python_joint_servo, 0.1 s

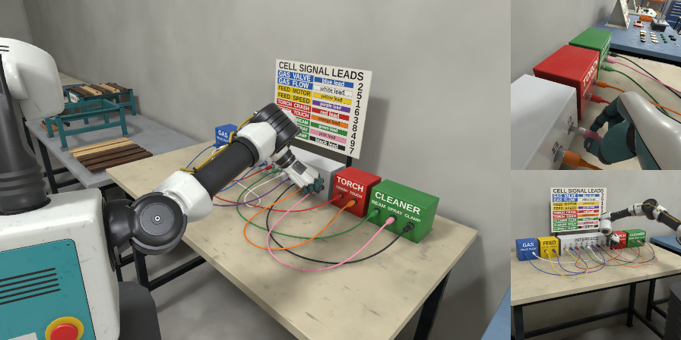R joints -34 121 57 -90 80 -25, 374 -729 57, 16 -48 -86, -94 -33 0, 3, tips 16 34 125, 16 59 126, 6 45 63, -10 43 56, -22 41 51. Torso joints 217. Base. Camera -472 -155 587, 84 -35 -42, -38 -92 1
arm.servo_j([-0.586, 2.103, 0.997, -1.572, 1.398, -0.444])
arm.gripper.move(0.003)
arm.move_thumb(0.016, 0.034, 0.125)
arm.move_index(0.016, 0.059, 0.126)
arm.move_middle(0.006, 0.045, 0.063)
arm.move_ring(-0.010, 0.043, 0.056)
arm.move_little(-0.022, 0.041, 0.051)
torso.move(0.217)
base.move(0.000, 0.000, 0.000)

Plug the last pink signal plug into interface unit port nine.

arm.servo_j([-0.592, 2.104, 0.992, -1.568, 1.394, -0.445])
arm.gripper.move(0.000)
arm.move_thumb(0.017, 0.045, 0.121)
arm.move_index(0.018, 0.047, 0.122)
arm.move_ring(-0.011, 0.043, 0.056)
arm.move_little(-0.021, 0.041, 0.051)
